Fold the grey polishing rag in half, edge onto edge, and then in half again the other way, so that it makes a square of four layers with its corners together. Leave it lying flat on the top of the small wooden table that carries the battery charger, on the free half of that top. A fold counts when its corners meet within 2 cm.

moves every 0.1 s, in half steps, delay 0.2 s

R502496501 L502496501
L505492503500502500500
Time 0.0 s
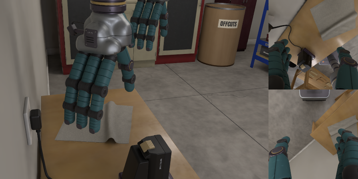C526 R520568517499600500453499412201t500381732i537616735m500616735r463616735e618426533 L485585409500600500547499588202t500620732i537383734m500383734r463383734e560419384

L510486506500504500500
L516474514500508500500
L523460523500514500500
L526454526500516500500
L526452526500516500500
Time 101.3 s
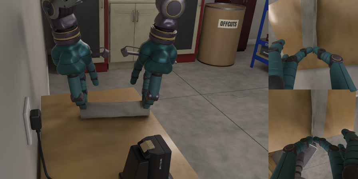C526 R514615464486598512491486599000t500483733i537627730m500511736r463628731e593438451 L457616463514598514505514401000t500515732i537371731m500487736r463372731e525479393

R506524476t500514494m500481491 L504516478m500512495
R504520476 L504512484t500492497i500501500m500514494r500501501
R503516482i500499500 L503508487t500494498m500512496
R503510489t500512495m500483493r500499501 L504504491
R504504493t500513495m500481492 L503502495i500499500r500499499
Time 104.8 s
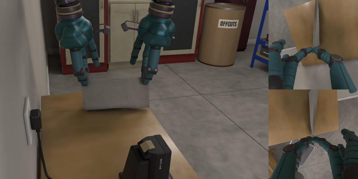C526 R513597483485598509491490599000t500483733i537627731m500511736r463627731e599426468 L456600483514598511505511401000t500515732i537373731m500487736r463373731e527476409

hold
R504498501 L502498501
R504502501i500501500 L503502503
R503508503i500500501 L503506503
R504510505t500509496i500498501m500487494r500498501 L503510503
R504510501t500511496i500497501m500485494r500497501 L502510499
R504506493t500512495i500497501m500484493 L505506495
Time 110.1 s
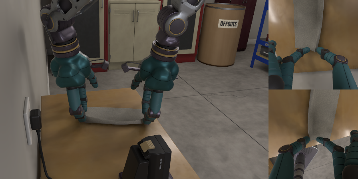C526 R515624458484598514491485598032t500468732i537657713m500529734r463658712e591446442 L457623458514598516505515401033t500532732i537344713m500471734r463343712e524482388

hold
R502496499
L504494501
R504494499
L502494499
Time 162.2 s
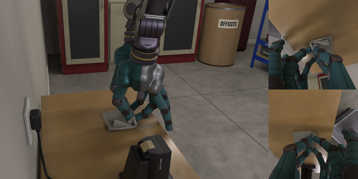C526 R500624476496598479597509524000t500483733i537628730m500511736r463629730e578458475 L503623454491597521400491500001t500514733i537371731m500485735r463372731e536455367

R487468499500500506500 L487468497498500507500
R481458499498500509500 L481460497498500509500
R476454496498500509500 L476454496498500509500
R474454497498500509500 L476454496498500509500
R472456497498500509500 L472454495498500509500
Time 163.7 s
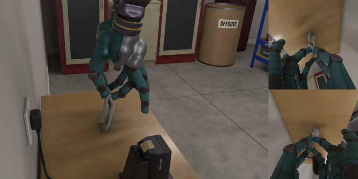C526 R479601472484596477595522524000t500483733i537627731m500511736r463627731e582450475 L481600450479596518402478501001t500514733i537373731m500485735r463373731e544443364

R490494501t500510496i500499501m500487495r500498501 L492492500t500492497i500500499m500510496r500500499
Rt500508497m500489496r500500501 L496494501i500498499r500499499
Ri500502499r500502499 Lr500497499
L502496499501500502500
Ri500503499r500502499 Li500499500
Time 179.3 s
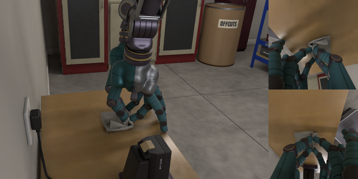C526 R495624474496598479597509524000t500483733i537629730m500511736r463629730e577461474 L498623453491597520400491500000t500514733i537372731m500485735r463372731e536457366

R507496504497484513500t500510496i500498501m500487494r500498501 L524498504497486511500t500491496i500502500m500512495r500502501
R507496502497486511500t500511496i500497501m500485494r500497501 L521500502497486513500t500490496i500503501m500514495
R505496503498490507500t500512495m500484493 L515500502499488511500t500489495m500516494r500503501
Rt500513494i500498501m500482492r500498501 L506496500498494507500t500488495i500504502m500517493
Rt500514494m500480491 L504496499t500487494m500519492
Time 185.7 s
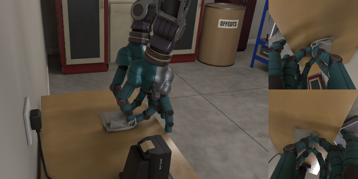C526 R498624475486596475589523539000t500483733i537625732m500510735r463624732e580454485 L504624453475596515404477485000t500513733i537375732m500485735r463376732e537451375

Lt500489495m500516494
Rt500513494m500482492 Lt500492497i500502501m500511496r500500501
Rt500514494m500481491 Li500501500r500499500
Rt500512495i500499501m500483493 Lt500493497i500499499m500510497r500498499
Rt500509496m500488495r500499501 Li500497499r500497499
Rt500508497i500501500m500490496r500501500 Li500496499r500497499
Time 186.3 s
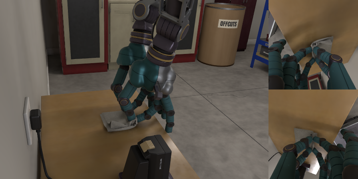C526 R498624475485595474589525540000t500483733i537625732m500510735r463624732e581454488 L505624454473595514404476484000t500514733i537376732m500485735r463376732e536452375

Ri500502499r500502499 Lm500510496r500498499
Ri500503499r500503499
Ri500503499r500503499
Ri500502499r500502499
Lr500499500
Li500500499
hold
Rr500501500
Li500499500
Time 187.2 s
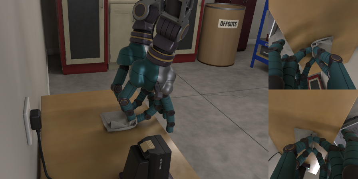C526 R498624475485595474589524540000t500483733i537628731m500511735r463628731e581454487 L505624454474595514404476484000t500514733i537373731m500485735r463371730e536452375

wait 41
Rt500504498i500507496m500495497r500507496 Lt500498497i500493497m500505497r500493496
R500496500t500493499i500522487m500509499r500521487 Lt500510499i500479488m500493499r500479487
Rt500484499i500527482m500520499r500522487 L502496499t500519499i500478487m500484499r500478487
Rt500482499i500521486m500521500r500521486 Lt500520500i500479485m500482501r500479486
Ri500515488r500517487 L502496499i500483486r500483487
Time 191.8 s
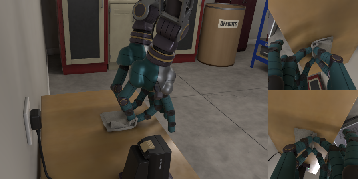C526 R498624475485595474589524540001t500482732i537637726m500512734r463637726e581454487 L505624454474595514404476484002t500516732i537363726m500485734r463363726e536452375

Ri500510493r500512490 Lt500506500i500488490r500488490
Lt500502500m500498500
Ri500503498
hold
R500494500 L500496500
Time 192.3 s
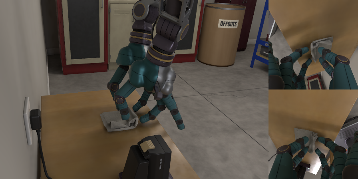C526 R498624474485595474589524540039t500465732i537664707m500533735r463663708e581454487 L505624453474595514404476484039t500535732i537336707m500468735r463337708e536452375

R498494501 L498494501
R498494501 L496494501
R498492501 L498492501
R496488501 L498490501
R496478499501500496500 L498480499501500498500
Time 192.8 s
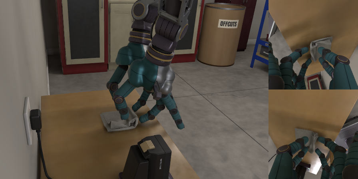C526 R497624474485595474589524540039t500465732i537664707m500533735r463664707e581454487 L504623453474595514404476484040t500535732i537336707m500467735r463336707e537451375

R496468499502500493500 L495468497502500493500
R494456500504500491500 L493456496502500491500
R491450505504500491500 L492450494501500489500
R482444511505502488500 L488442487503500487500
R474438520504502486500 L483436476504502486500
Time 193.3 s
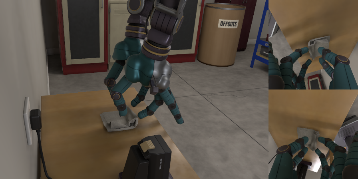C526 R496618474489596475590520539039t500465731i537664707m500533735r463664707e581453482 L502618453477596516403480484040t500535732i537336707m500467735r463336707e540445375

R470432525506500484500 L481432468504502484500
R470432527505500482500 L482434466506502484500
R475444522503502487500 L486444473506502486500
R482462517502502491500 L491460482504502491500
R493480510 L498478492502502493500
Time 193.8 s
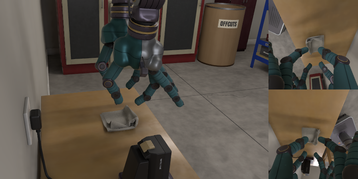C526 R489602480502598479592506538040t500465731i537664707m500533735r463664707e580456476 L498602446490598519401493485040t500535732i537336707m500467735r463336707e547439361

L499490498501500498500
hold
hold
R501502498t500501500m500498500 L503502503t500498500m500502500
R500508494500498500500t500506500m500493500 L499510504t500492500m500508500
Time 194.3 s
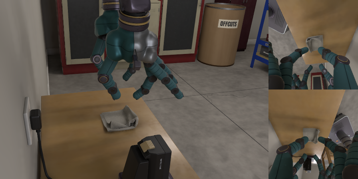C526 R487597482506598480593502538040t500465731i537664707m500533735r463664707e578459477 L497596444495598521401498486040t500535732i537336707m500467735r463336707e549440355

R499520488t500511500m500488500 L496520507500498500500t500488500m500512500
R499530482500498500500t500511500m500489500 L493528510t500499500m500502500
R498536478500498500500t500501500m500497499 L489534513500496500500t500496499i500503502m500506498r500503502e468540513
R498536478500498500500t500504499i500497503m500493498r500495504 L489534513t500497500i500500499m500503500r500499500
R498536478500498500500t500504500i500500499m500498500r500501500 L491536513t500495500i500499499m500504500
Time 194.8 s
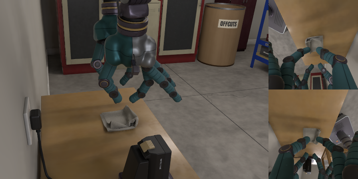C526 R486602479507598480592502539021t500473732i537664707m500523735r463664707e577462476 L496601445495598521401498485023t500527732i537336707m500476735r463336707e546443356

R498536478501496502500t500503499i500499500m500496499r500500501 L489536513500498500500t500496500m500503501
R498536478t500506498i500495504m500492497r500493506 L489536513500496500500t500497499i500501501m500505498r500502502
R498534478501498502500t500499501i500502499m500501501r500501499 L489534513501496502500t500498500i500500501m500502500r500501500
R499532482t500502500i500500501m500498500r500501499 L493530510t500497499i500501502m500504499r500502501
R498526486500498500500t500498501i500503497m500505502r500508492 L496526507t500499500i500499500m500499501r500499499
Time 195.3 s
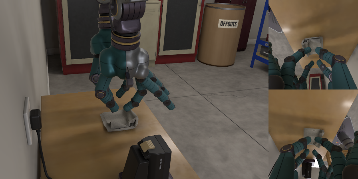C526 R484612473508598481591501542010t500478731i537662708m500516733r463662709e574471473 L492612448496598521402500483014t500523732i537336707m500481734r463336707e539453360

R502522493t500501500i500500499m500499500r500505495 L499520504499498502500r500498499
R504518499t500500501i500502498m500503501r500506494 L502518501
R504518501r500506494 L502516501
R502516501 L502516501
R502516499 L502516501
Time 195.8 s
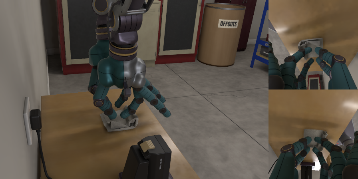C526 R483620470509598481590500543010t500478731i537663707m500517734r463658712e572478472 L490620450495598520402499481012t500522731i537336707m500481734r463335706e536457364

R502514501r500507494 L504516499
R504516501r500507494 L504514499
R504514501 L502512501
R504510499r500503497 L502508501
R502504501 L502504501
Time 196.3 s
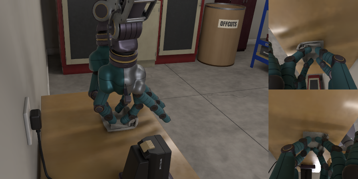C526 R483626470509598481590500543012t500478732i537664706m500519734r463661709e571481472 L490625450495598520402499481012t500522731i537336707m500481734r463336707e534460365

Lt500501501
Rr500503497
Rr500504496
Rt500499501 Lm500499501
Rt500495501m500504501 Lt500504501m500495501
R507502502t500488501m500511501r500505495 L504504501t500511501m500488501
R509502504t500481500m500517500 L507502502t500518501m500482500
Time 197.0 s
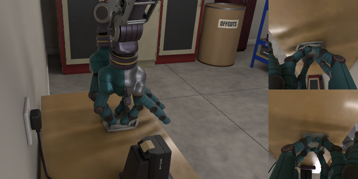C526 R483627469508598481590501543012t500479731i537664706m500519734r463661710e571482472 L490626450494598520402498481012t500521731i537336707m500481734r463336707e534461366

R509502504t500480501m500518501 L509502502t500520501m500481501
R509500504t500482501m500516501 L509500502t500519501m500483501
R509500502t500486501m500512501 L510500499t500515501m500488501
R509500502500500500500t500493501m500505501r500503497 L510500499t500507501m500493501
R509500504t500505500i500496504m500493499r500501499 L508500500t500495500i500504503m500506499r500502502
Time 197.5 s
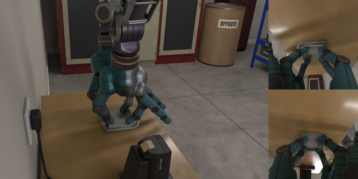C526 R485627470508598481591501542045t500461731i537664706m500535734r463661710e571481472 L491626451495598520402499481045t500537731i537336707m500464734r463336707e534460367

R512500505t500512498i500490508m500485497r500496503 L509500502t500489499i500510508m500514498r500507506
Rt500515497i500490508m500483496r500492507 L511500501t500487498i500510508m500517497r500512510
R509498504i500490508r500490507 L511498501i500510508r500511509
Rt500507499i500490507m500494499r500492506 Lt500493499i500510507r500510508
Ri500490507m500500501r500492505 Li500511507m500501501r500510507
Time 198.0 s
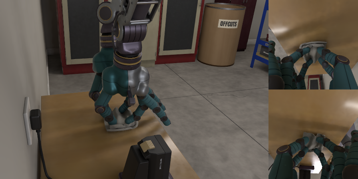C526 R486627471507598480590502543024t500469729i537655714m500522730r463652717e571479473 L493626451494598520402498481025t500530730i537345714m500477731r463345714e534459367

Rt500500501i500489507m500503502r500491506 Lt500499501i500511507m500498502r500509506
Rt500499502i500489507m500504503r500496502 Li500511507m500496502r500504503
Rt500498502m500505502r500499500 Lr500502501
Ri500499500m500504502r500503498 Lt500501501i500499500m500497501r500497498
Ri500507496r500504497 Li500492495m500497501r500492494
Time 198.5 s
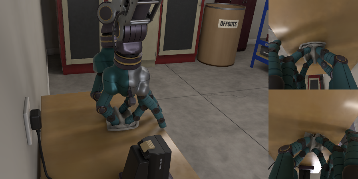C526 R486627471508598481590501543021t500472730i537637726m500522733r463640725e572478473 L493626451495598520402499481021t500526730i537363726m500477732r463356723e534459367

Ri500511493r500507495 Lt500502501i500488492r500493494
Ri500512492m500502501r500509494 Li500488492r500493495
Rt500498501i500509493r500508494 Lt500502501i500491494m500497501r500495496
Rt500490502i500509494m500511502r500508494 Lt500511502i500492494m500489502r500495496
Rt500474502i500510492m500526502r500510492 Lt500527502i500490492m500474502r500492493
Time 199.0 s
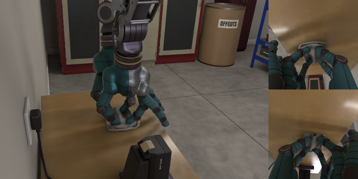C526 R486627471508598481590501543024t500472731i537649719m500525734r463650718e572478473 L493626451495598520402499481023t500527731i537350718m500475733r463347716e534459367

Rt500469502i500510491m500535501r500511491 Lt500530501i500489491m500466501r500490491
Rt500469500i500506494m500531500r500508493 Lt500533500m500469500r500492493
Rt500479499i500504497m500525499 L502500501t500529499m500474499
Rt500490499m500518499 Lt500514499m500482499
Rt500498500i500506494m500512499 Lt500503500m500488500
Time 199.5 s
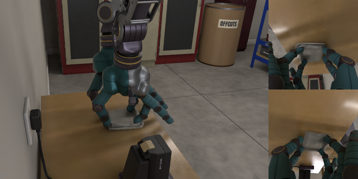C526 R486627471508598481591501542090t500439733i537657713m500558735r463663708e572479472 L493626451495598520402499481089t500559732i537337707m500442734r463337707e534459367

Ri500505495 Lt500498501
R505498503t500501500m500502500 L504498501m500497501
R505496503m500499501 L504498501t500498500m500499501
R505496503m500498501 L506498500m500501501
R505496503m500497501 L506498500m500502501
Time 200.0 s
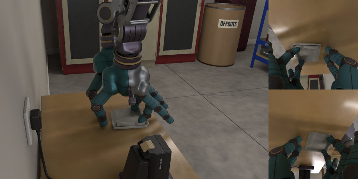C526 R487627471508598481591501542108t500434732i537663707m500571733r463664707e571479473 L493626451495598520402499481108t500567732i537336707m500430734r463336706e534459367

Rm500496501 L506498500m500503501
R504496501m500495501 Lm500503501
R504496501m500495500 L504498501m500503501
R504496501m500495500 L505496503m500504501
R504496501m500496500 L507496502
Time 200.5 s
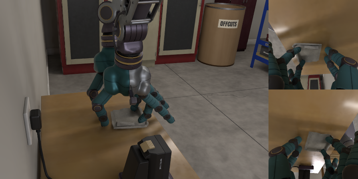C526 R487627471508598481591501542103t500434732i537664707m500566735r463664707e572478473 L494626451495598521402499480104t500565732i537336707m500433735r463336706e534459367

R505494503 Lm500504500
R507490502 L504492501
R506484500 L504486501
R504474499 L504472501
R504462501m500501500 L502462501m500500499
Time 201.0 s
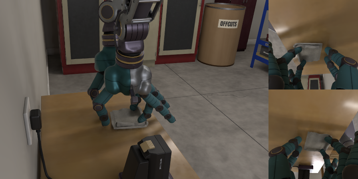C526 R488626472508598481591501542099t500434732i537664707m500562735r463664707e572476473 L495625451495598520402499481100t500565732i537336707m500437735r463336706e535458367

R503454503 L502454501
R502456501 L502458501m500499500
R504466501 L502466499e505500482
R502474501 L502476501e501506483
L504486501e498508492
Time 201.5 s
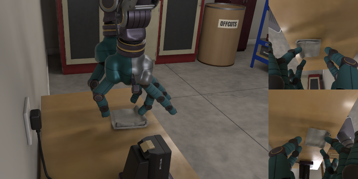C526 R488617472507598481591502542099t500434732i537664707m500563735r463664707e574470472 L495616451494598520402498481100t500565732i537336707m500437735r463336706e538452366

Le496508499
hold
R504496501
hold
R512498507
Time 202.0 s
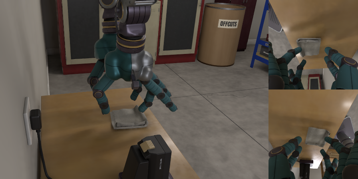C526 R488615472508598481591501543099t500434732i537664707m500563735r463664707e574468472 L495614451495598520402499481100t500565732i537336707m500437735r463336706e539451364

R523502516
R539508527501500498500
R549510534
R554512537501500498500
R552512537501500498500
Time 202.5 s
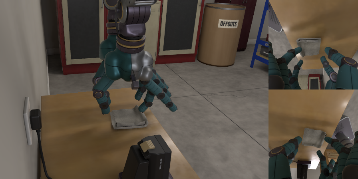C526 R495617476509598481590500543099t500434732i537664707m500563735r463664707e576464474 L495614451495598520402499481100t500565732i537336707m500437735r463336706e539452364

R547512533501500496500
R539514527
R523514516
R510516507501500498500
R504516499
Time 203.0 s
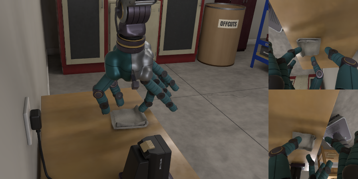C526 R505621484510598481590499543099t500434732i537664707m500563735r463664707e577461478 L495614451495598520402499481100t500565732i537336707m500437735r463336706e539452363

R501514498
R499510496
R498504494 L502496501
R498498492
R496494493
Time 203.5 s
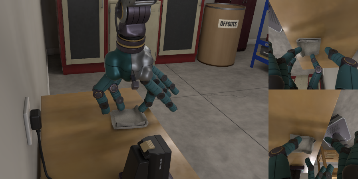C526 R505625483511598482590497543099t500434732i537664707m500563735r463664707e576464478 L495614451495598520402499481100t500565732i537336707m500437735r463336706e539452364

R496496495
R499496496
hold
hold
hold
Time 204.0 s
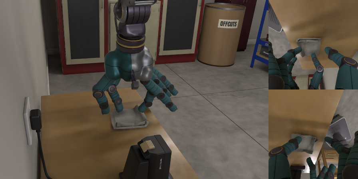C526 R504625482511598482590498543099t500434732i537664707m500563735r463664707e575465477 L495614451495598520402499481100t500565732i537336707m500437735r463336706e539452364

R502484501
R502472501
R502464501
R502468501
R502480499
R502490499
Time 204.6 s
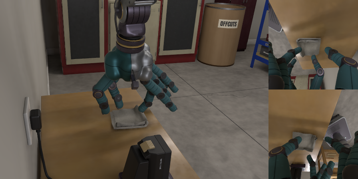C526 R504621482511598482590498543099t500434732i537664707m500563735r463664707e577462476 L495614451495598520402499481100t500565732i537336707m500437735r463336706e539452364

hold
hold
R504496501500502500500t500503500m500497500
R502496499t500508500m500492500
R499496498500504500500t500512500m500488500
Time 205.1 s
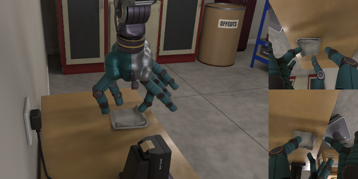C526 R503619482511598482590498543099t500434732i537664707m500563735r463664707e577461476 L495614451495598520402499481100t500565732i537336707m500437735r463336706e539452364

R499496498501506502500t500512500m500488500
R501496498501508502500t500512500m500488500
R501496498499508502500t500512500m500488500
R499496496498508501500t500512500m500487500
R499496498500508500500t500501500m500498500
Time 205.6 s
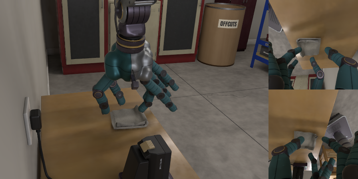C526 R503619481509598482593498538068t500450732i537664707m500546735r463664707e578460476 L495614451495598520402499481100t500565732i537336707m500437735r463336706e539452364

R499496496501506502500t500505499i500497503m500494499r500497503
R501496496499506502500t500503500i500501500m500497500r500501500
R501496498499508502500t500505500m500496500
R500496500501508502500t500505500
R499496498501506502500t500504499i500499501m500494498r500499501
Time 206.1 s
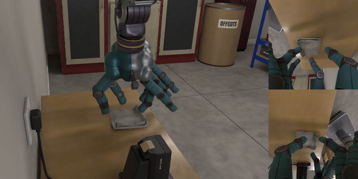C526 R502619480507598480595499532050t500458732i537663707m500537734r463663707e578460475 L495614451495598520402499481100t500565732i537336707m500437735r463336706e539452364

R499496496500506500500t500502500i500502498m500499500r500502498
R499496496500508500500i500503497
R499496498501508502500
R499498498499506502500r500503497
R501500498498506501500i500504496m500501500r500504496
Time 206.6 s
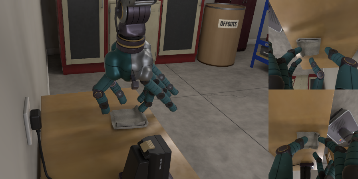C526 R501619479505598480597500525043t500462732i537662709m500534734r463662709e578459475 L495614451495598520402499481100t500565732i537336707m500437735r463336706e539452364

R500506500
R498512499
R498516499501500502500
R498514499
R498512501
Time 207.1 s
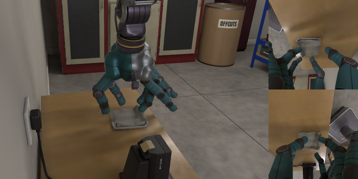C526 R500621479504598479598500521044t500462732i537661710m500535735r463661710e577460475 L495614451495598520402499481100t500565732i537336707m500437735r463336706e539452364

R498514501
R498514501
R498514501
R500508500
R502504501
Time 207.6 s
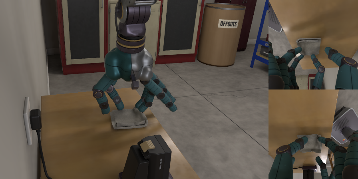C526 R499625478504598479598500521044t500462732i537661710m500535735r463661710e576464475 L495614451495598520402499481100t500565732i537336707m500437735r463336706e539452364

hold
R502502501
hold
hold
R500500500500496500500t500495500m500503500
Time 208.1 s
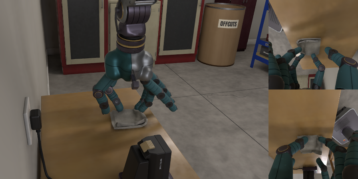C526 R498627478503598479598501521043t500463731i537661710m500535734r463661710e575466475 L495614451495598520402499481100t500565732i537336707m500437735r463336706e539452364

R497500497499492498500t500488500m500510500
R495498497501490496500t500481500m500517500
R494496500504492491500t500475500m500523500
R496490499505496480500t500473500i500505495m500516500
R499486498507498473500t500479500m500507500
R502480501508500475500t500486500
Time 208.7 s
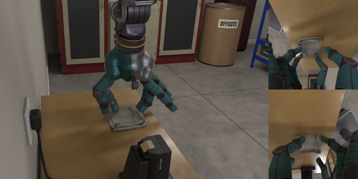C526 R497627478508598480596498527076t500447731i537661710m500552735r463661710e574469474 L495614451495598520402499481100t500565732i537336707m500437735r463336706e539452364

R506474500506500484500m500499500
R511464503501500498500t500498500
R513456503498500509500t500507500
R514454506494500516500t500511501e523426500
R516460506493500521500t500511501
